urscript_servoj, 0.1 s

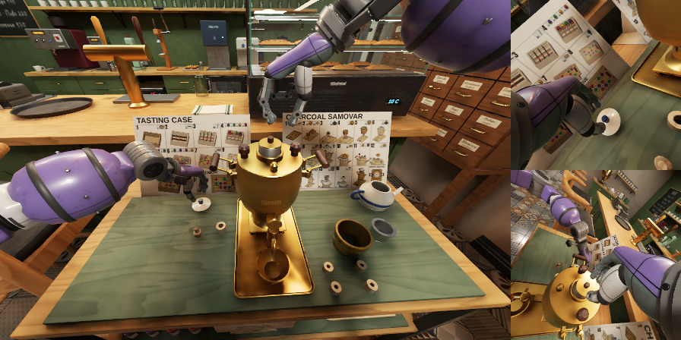R joints 145 48 -85 96 114 -72 -11, 522 -110 357, 3 2 -100, 47 88 3, 25, tips 15 27 125, 24 67 125, 7 67 125, -10 40 66. L joints 108 42 -84 91 64 -53 27, 622 122 76, 0 0 -100, -89 46 0, 31, tips 15 -24 124, 23 -70 125, 6 -69 125, -10 -40 66. Torso joints 346. Base. Head -8 37. Camera 196 -11 479, 79 -11 -60, -14 -99 0
servoj([2.5315, 0.8404, -1.4790, 1.6697, 1.9935, -1.2532, -0.1887]) # right
rq_move(189) # right
set_thumb([0.015, 0.027, 0.125]) # right
set_index([0.024, 0.067, 0.125]) # right
set_middle([0.007, 0.067, 0.125]) # right
set_ring([-0.010, 0.040, 0.066]) # right
servoj([1.8871, 0.7335, -1.4597, 1.5904, 1.1117, -0.9288, 0.4666]) # left
rq_move(173) # left
set_thumb([0.015, -0.024, 0.124]) # left
set_index([0.023, -0.070, 0.125]) # left
set_middle([0.006, -0.069, 0.125]) # left
set_ring([-0.010, -0.040, 0.066]) # left
set_torso([0.346])
set_base([0.000, 0.000, 0.0000])
set_head([-0.1392, 0.6470])

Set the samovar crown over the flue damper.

servoj([2.5189, 0.9934, -1.4579, 1.7812, 1.9982, -1.2895, -0.1962]) # right
rq_move(188) # right
set_index([0.024, 0.066, 0.126]) # right
set_ring([-0.010, 0.040, 0.065]) # right
servoj([1.8867, 0.7326, -1.4597, 1.5881, 1.1127, -0.9281, 0.4650]) # left
set_middle([0.006, -0.070, 0.125]) # left
set_ring([-0.010, -0.040, 0.065]) # left
